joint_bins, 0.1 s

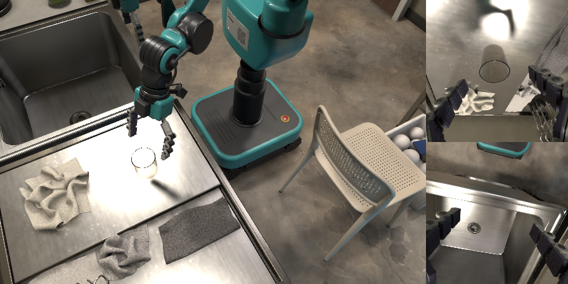R joints -23 29 124 0 90 23, 530 34 113, 0 0 -100, 0 100 0, 116. L joints 25 38 120 0 69 -1, 656 470 116, 32 15 -94, -41 91 0, 105. Torso joints 201. Camera 736 978 856, -26 -49 -83, -88 47 0

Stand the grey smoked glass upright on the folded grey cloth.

128 128 128 128 128 128 255 128 128 128 128 128 128 230 128
